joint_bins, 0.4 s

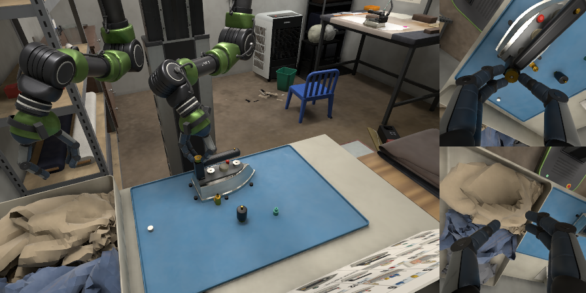R joints 27 -10 121 -23 -78 -145, 382 -423 1023, 0 0 -100, -44 90 0, 41, tips 0 -30 145, 12 29 147, -12 29 146. L joints -54 6 90 -40 -97 -91, 381 -80 941, 0 -1 -100, 77 64 0, 18, tips 0 17 144, 12 -21 147, -12 -14 145. Torso joints 793. Base. Camera 975 -220 1419, -76 27 -59, 36 93 -4

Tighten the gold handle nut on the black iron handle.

128 128 128 128 128 128 84 128 128 128 128 128 128 128 128 128 128 128 127 128 128 130 27 128 128 128 128 129 128 128 128 128 128 128 128 128
